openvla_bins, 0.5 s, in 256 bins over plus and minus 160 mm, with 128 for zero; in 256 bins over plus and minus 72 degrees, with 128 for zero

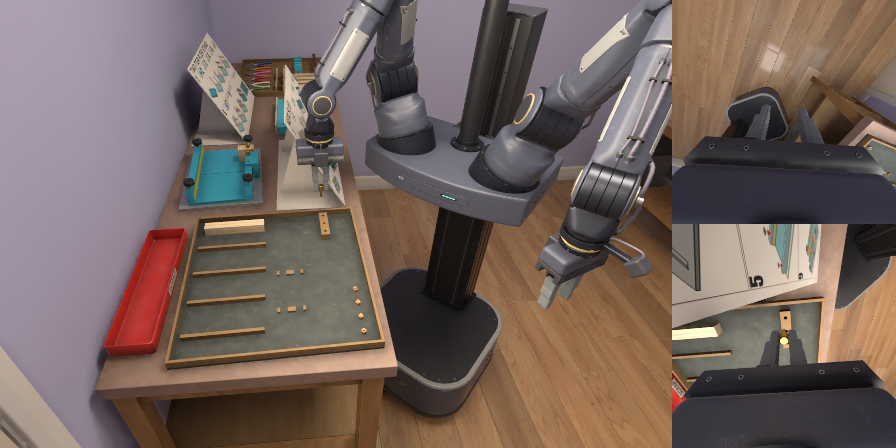R -38 -98 1081, 0 79 61, 99 -7 9, 13. L 389 128 761, 0 79 62, -90 27 -34, 39. Base. Camera 713, 0 -78 -62

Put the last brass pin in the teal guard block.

96 77 81 128 128 128 18 128 128 128 128 128 128 91 128 128 128
